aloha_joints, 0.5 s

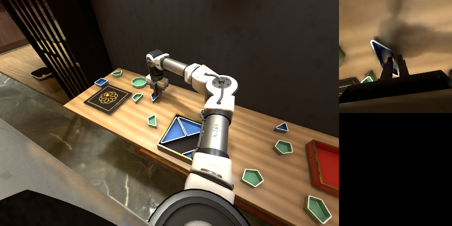R joints -3 96 -99 69 -81 84 72, 747 382 24, 0 0 -100, -3 -100 0, 15. Torso joints 605. Base. Head 28 48. Camera 240 37 555, 59 31 -74, 47 -88 0
[-0.054, 1.684, -1.731, 1.198, -1.406, 1.461, 1.263, 0.14, 0.605, 0.000, 0.000, 0.000, 0.491, 0.839]

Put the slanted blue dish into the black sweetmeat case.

[-0.054, 1.682, -1.733, 1.200, -1.408, 1.458, 1.265, 0.00, 0.605, 0.000, 0.000, 0.000, 0.491, 0.839]
